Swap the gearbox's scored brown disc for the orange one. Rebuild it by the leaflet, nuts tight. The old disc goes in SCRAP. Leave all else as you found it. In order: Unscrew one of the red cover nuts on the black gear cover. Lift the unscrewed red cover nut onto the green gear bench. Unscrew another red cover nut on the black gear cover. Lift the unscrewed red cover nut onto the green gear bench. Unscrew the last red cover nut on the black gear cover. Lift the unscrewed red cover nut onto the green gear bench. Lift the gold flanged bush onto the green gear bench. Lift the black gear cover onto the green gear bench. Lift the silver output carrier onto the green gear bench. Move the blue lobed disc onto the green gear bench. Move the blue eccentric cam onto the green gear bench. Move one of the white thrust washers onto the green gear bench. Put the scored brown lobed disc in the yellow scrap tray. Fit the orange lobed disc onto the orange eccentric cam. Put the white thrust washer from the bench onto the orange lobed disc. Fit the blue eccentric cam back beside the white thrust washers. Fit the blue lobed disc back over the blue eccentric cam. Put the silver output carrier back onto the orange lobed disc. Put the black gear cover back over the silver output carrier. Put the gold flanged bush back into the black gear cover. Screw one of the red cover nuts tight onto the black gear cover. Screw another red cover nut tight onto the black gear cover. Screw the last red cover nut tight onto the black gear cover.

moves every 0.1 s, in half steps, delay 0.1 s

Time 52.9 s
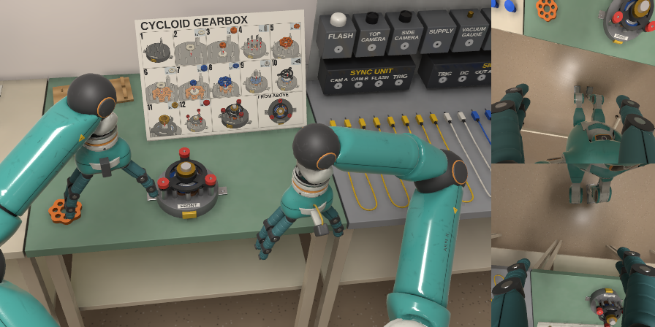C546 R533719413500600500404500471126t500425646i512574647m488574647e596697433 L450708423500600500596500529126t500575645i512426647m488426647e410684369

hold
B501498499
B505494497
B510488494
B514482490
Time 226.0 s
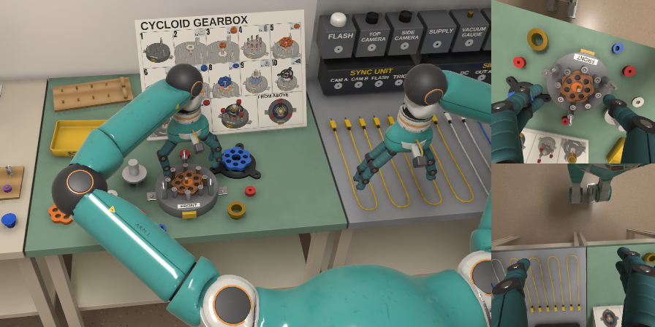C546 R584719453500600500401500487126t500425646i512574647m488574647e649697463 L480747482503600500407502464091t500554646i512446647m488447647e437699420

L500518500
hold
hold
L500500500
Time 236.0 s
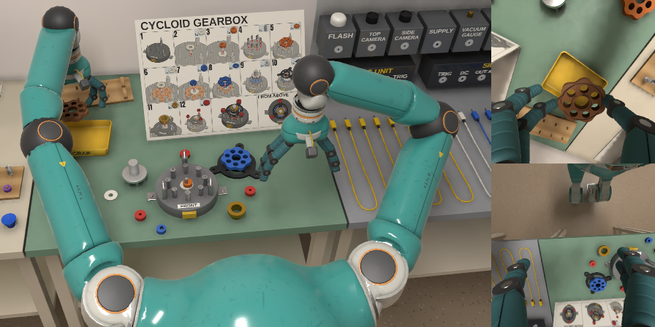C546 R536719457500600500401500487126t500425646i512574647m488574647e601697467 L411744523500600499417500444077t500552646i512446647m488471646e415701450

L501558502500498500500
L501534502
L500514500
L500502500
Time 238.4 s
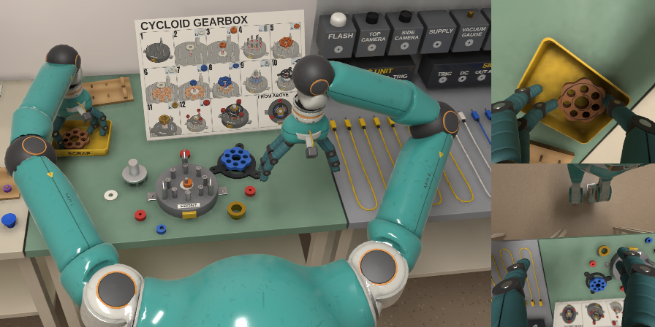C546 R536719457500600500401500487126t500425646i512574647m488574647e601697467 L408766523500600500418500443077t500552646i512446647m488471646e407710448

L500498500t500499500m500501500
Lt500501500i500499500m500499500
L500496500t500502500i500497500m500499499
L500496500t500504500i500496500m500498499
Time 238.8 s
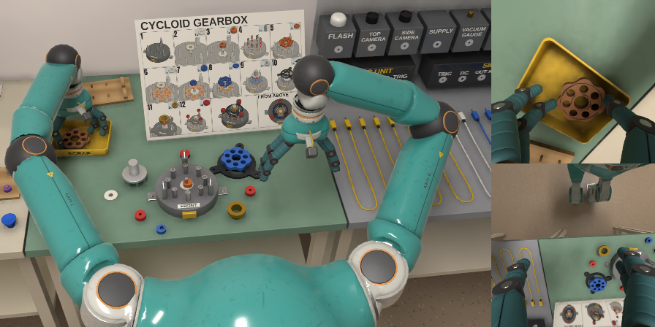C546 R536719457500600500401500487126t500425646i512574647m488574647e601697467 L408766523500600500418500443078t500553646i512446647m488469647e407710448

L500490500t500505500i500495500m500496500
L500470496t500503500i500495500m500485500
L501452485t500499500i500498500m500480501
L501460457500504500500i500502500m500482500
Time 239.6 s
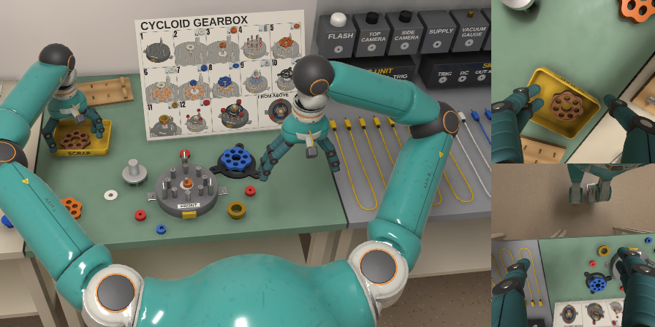C546 R536719457500600500401500487126t500425646i512574647m488574647e601697467 L408757508500600501416500446092t500555646i512444647m488447647e396702434

L505500395499516498500
L505502395499516498500
L504502398499516498500
L503506402499514498500
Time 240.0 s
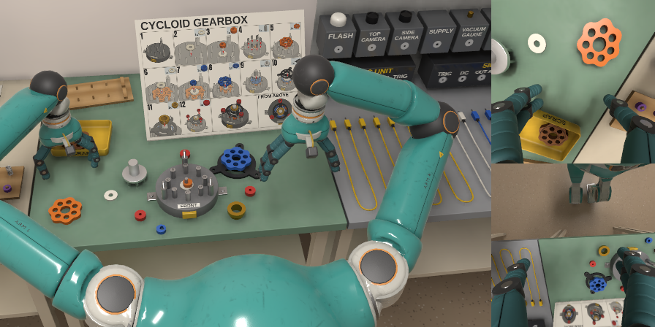C546 R536719457499600500401500487126t500425646i512574647m488574647e601697467 L409757486500600501410501457092t500555646i512446647m488447646e383703415

L504512409497510499500
L503522435497506499500
L501530470
L499526492
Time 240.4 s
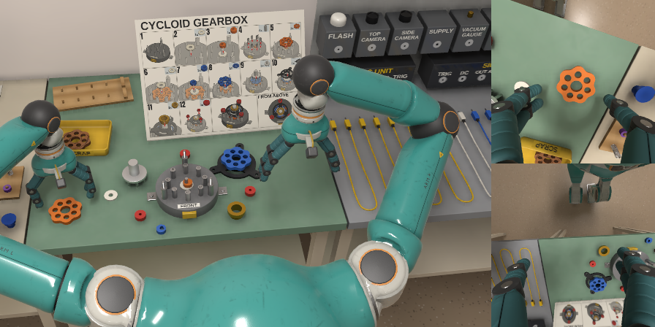C546 R536719457500600500401500487126t500425646i512574647m488574647e601697467 L410761466501600501406501465092t500555646i512446647m488447646e377707398

hold
hold
hold
hold
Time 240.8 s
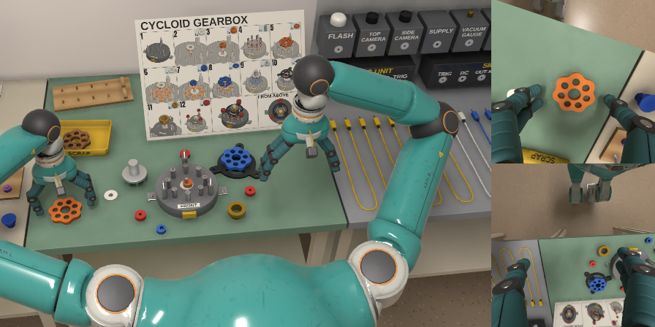C546 R536719457500600500401500487126t500425646i512574647m488574647e601697467 L410763466501600501407501465092t500555646i512446647m488447646e376707398

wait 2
Lt500488500i500492500m500512500
Lt500481501m500514500
Lt500482500
Lt500487499
Lt500494499
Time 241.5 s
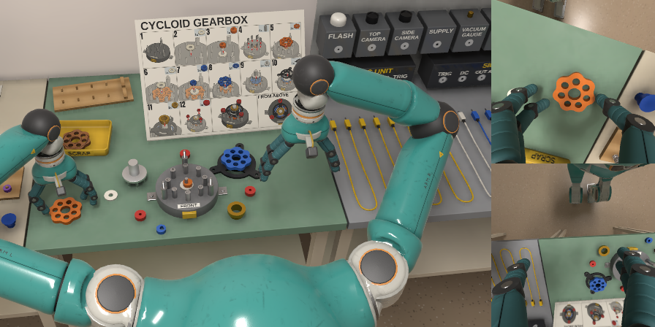C546 R536719457500600500401500487126t500425646i512574647m488574647e601697467 L410763466501600501407501465074t500540647i512439647m488458646e376707398

hold
hold
hold
hold
L500508496499500498500
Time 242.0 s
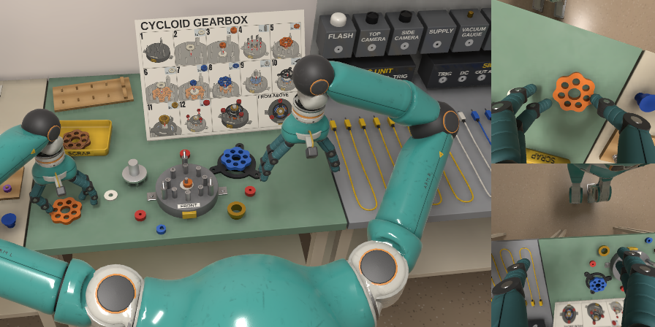C546 R536719457500600500401500487126t500425646i512574647m488574647e601697467 L410763466501600501407501465068t500534646i512438647m488460646e376707398

L501514491
L500514494
L499510498
hold
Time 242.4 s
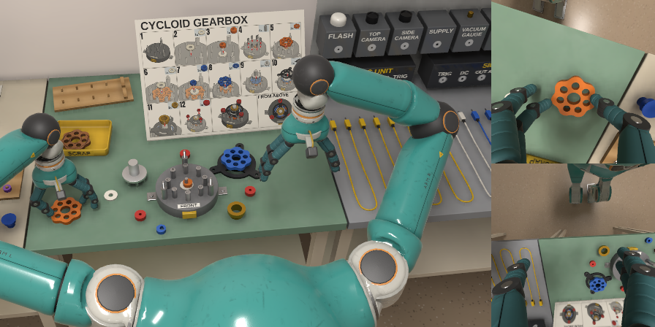C546 R536719457500600500401500487126t500425646i512574647m488574647e601697467 L410765465502600501406502465068t500534646i512438647m488460646e376708397

hold
Lm500509500
Lt500493500
Lt500490500
Lt500487499m500508500
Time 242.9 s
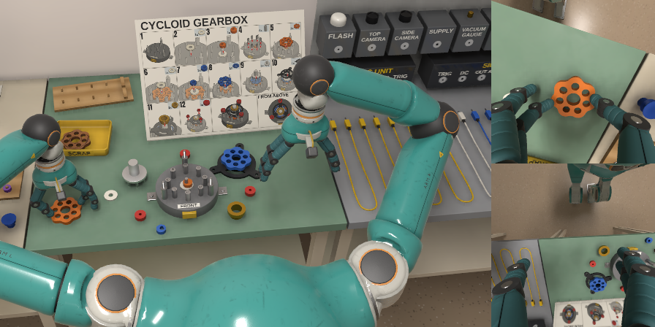C546 R536719457500600500401500487126t500425646i512574647m488574647e601697467 L410765465502600501407502465065t500533645i512438647m488464647e376708397

Lt500488499m500513499
Lt500488498m500516498
Lt500490497m500518497
Lt500491497
Lt500492496
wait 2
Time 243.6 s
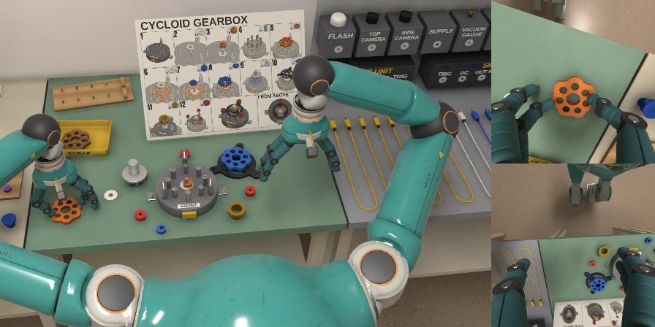C546 R536719457500600500401500487126t500425646i512574647m488574647e601697467 L410765465502600501407502465062t500531645i512438647m488464647e376708397

hold
L497502499
L497498499
L500494500
L500490500
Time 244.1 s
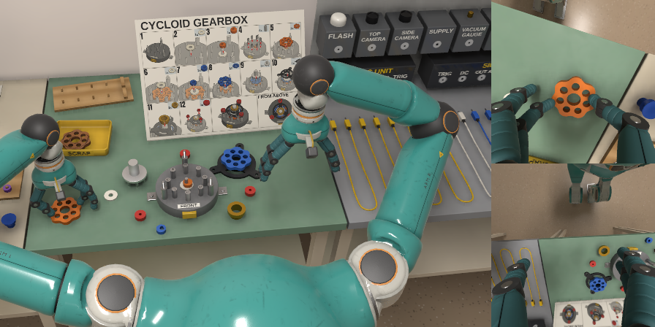C546 R536719457500600500401500487126t500425646i512574647m488574647e601697467 L410765464502600500407502465063t500531645i512438647m488465647e376708396

L500488500
L500490500
L500494500
hold
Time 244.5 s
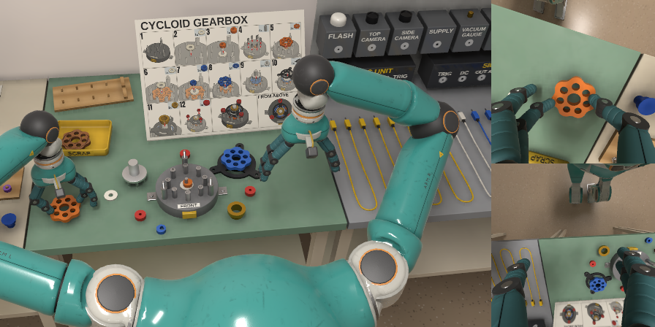C546 R536719457500600500401500487126t500425646i512574647m488574647e601697467 L410763464502600500407502465063t500531645i512438647m488465647e376707397

hold
hold
L500470500
L500436500
L501416502
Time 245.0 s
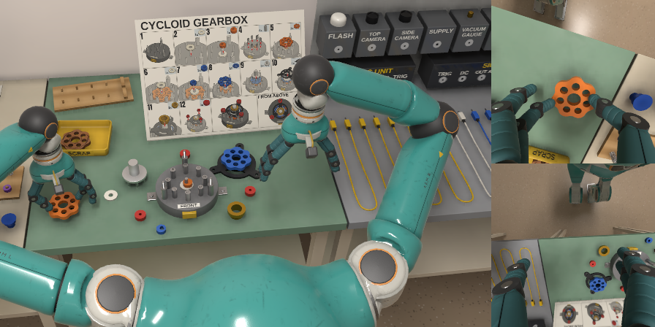C546 R536719457500600500401500487126t500425646i512574647m488574647e601697467 L410758464502600501407502465063t500531645i512438647m488465647e376707397

L502408506e510476515
L512408519e517468534
L521418537e526462550
L534444562498498501500
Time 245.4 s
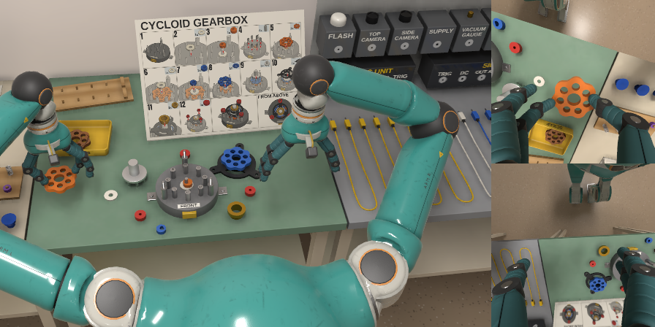C546 R536719457500600500401500487126t500425646i512574647m488574647e601697467 L412738467502600501406502465063t500532645i512438647m488465647e379702401

L544466582
L548488587500498500500
L547498583
L536504566
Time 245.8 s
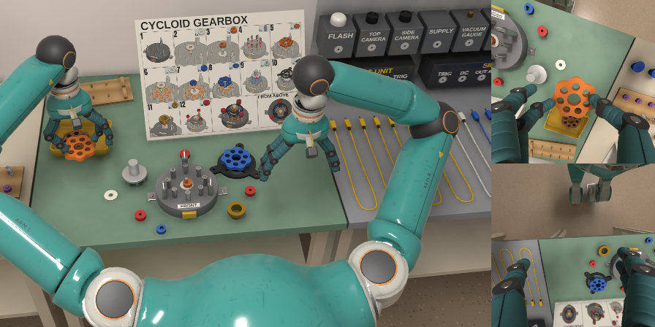C546 R536719457500600500401500487126t500425646i512574647m488574647e601697467 L421732485502600500407502463063t500532645i512438647m488465647e388695417

L523506545503498501500
L510504522
hold
hold
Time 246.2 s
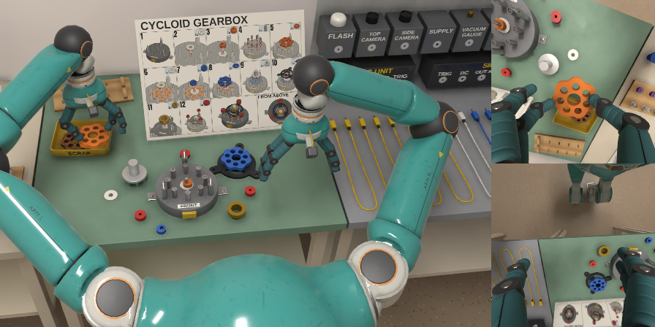C546 R536719457500600500401500487126t500425646i512574647m488574647e601697467 L426733493502600500407502462063t500532645i512438647m488465647e394693427

hold
hold
B499495500
B498489500
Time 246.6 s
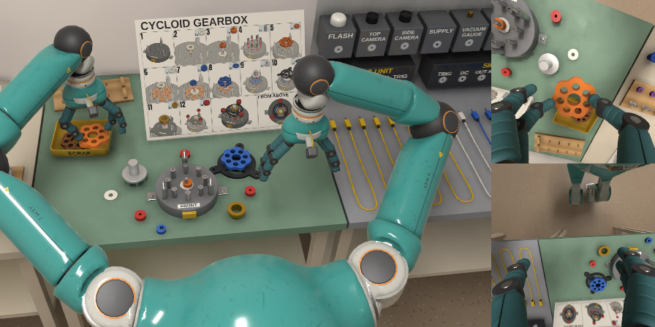C546 R536719457500600500401500487126t500425646i512574647m488574647e601697467 L426733493502600501407502462063t500532645i512438647m488465647e394693427

B496483500
B495478499
B495474499
B494471500
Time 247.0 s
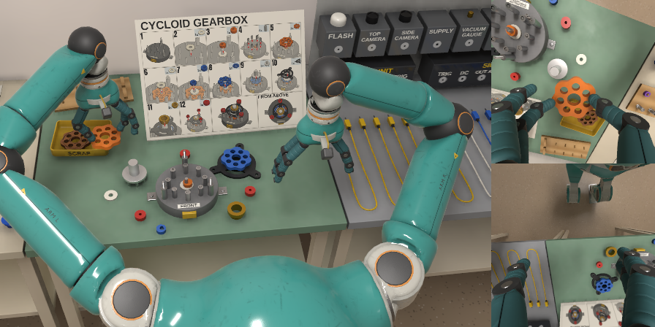C546 R544719456500600500401500487126t500425646i512574647m488574647e608697466 L434733492502600501407502462063t500532645i512438647m488465647e401693426

L503500501 B493468500
B492466499
B492465499
B493465499
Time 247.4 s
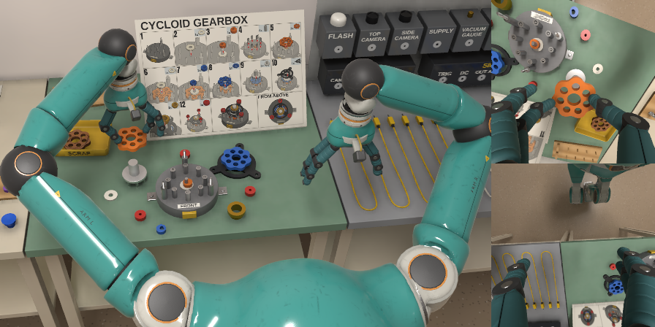C546 R559719455500600500401500487126t500425646i512574647m488574647e622697465 L449733491502600501407502463063t500532645i512438647m488465647e415693425

B493466500
B493468500
B494471500
B495474499
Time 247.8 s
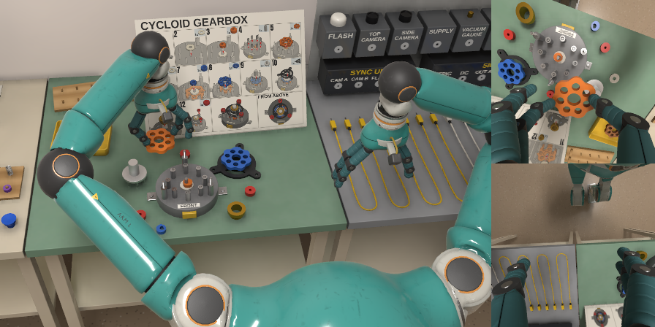C546 R574719454500600500401500487126t500425646i512574647m488574647e638697464 L465733490502600501407502463063t500532645i512438647m488465647e431693424

B495479499
B496484500
B498489500
hold
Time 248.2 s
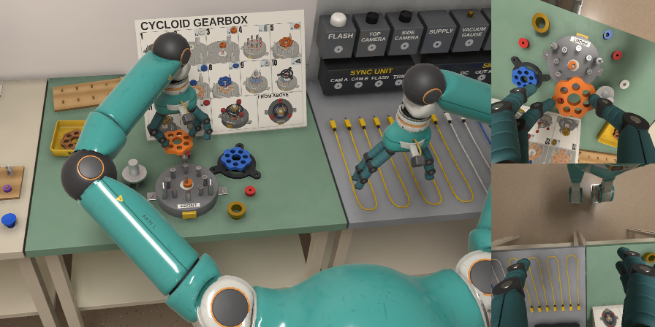C546 R583719453499600500401500487126t500425646i512574647m488574647e648697463 L474733489502600501407502463063t500532645i512438647m488465647e441693424

hold
hold
hold
hold
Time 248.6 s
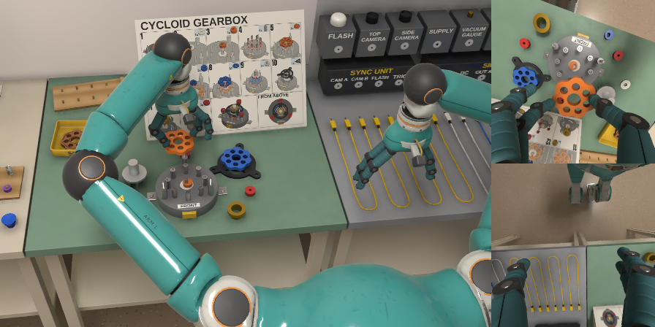C546 R583719453500600500401500487126t500425646i512574647m488574647e649697463 L474733490502600501407502463063t500532645i512438647m488465647e442693424

hold
hold
L513508473
L526522451500498500500
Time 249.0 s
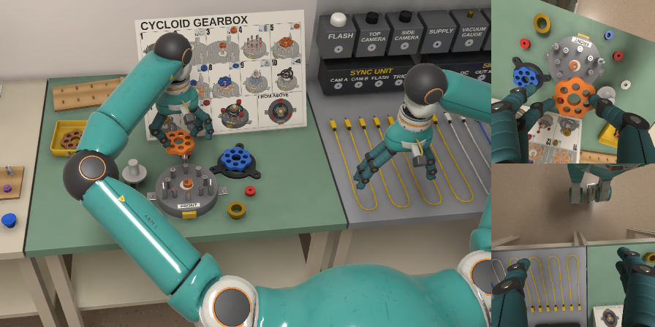C546 R584719453500600500401500487126t500425646i512574647m488574647e649697463 L474733489502600501407502463063t500532645i512438647m488465647e442693424

L525546454500496500500
L518570468
L509568484
L502550495
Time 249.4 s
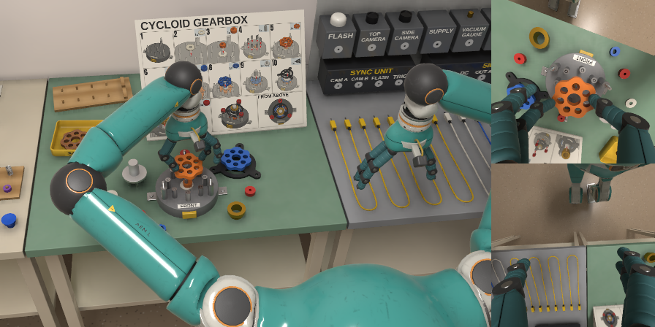C546 R584719453500600500401500487126t500425646i512574647m488574647e649697463 L479745480501600501408501461063t500532645i512438647m488465647e437697419

L500526500
hold
hold
hold
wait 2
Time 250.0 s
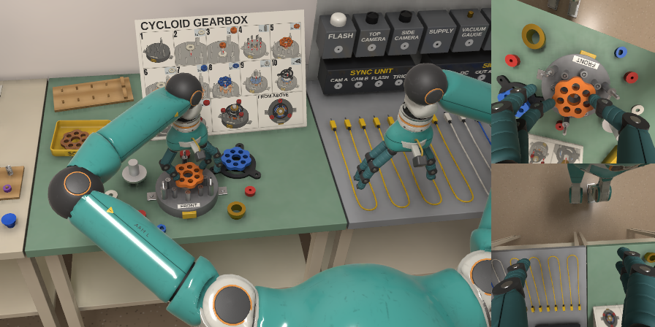C546 R584719453500600500401500487126t500425646i512574647m488574647e649697463 L479750480502600500408502461063t500532645i512438647m488465647e436699418

hold
L500502500500498500500
L500504500
L497504499
L498504501
L500506500
